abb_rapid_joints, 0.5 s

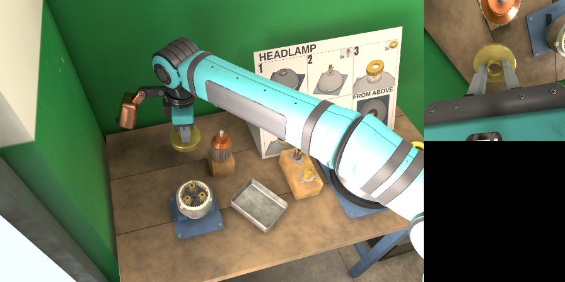R joints -9 19 79 0 82 -46, 838 119 130, 0 0 -100, -82 58 0, 30. Camera 368 414 813, 47 -38 -80, -64 -77 -1
MoveAbsJ [-8.8,18.6,79.3,-0.3,81.9,-46.0], vmax, fine, tool0;
g_MoveTo 30.0;

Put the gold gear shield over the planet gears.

MoveAbsJ [-16.9,8.7,89.6,-0.1,81.6,-37.9], vmax, fine, tool0;
g_MoveTo 0.0;
